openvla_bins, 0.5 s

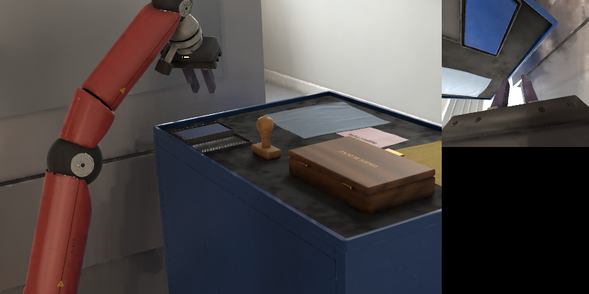R -37 -128 1549, 24 64 72, -93 -6 37, 26. Camera 1412, -7 -95 -32

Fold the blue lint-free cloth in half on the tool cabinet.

204 130 159 161 135 116 61
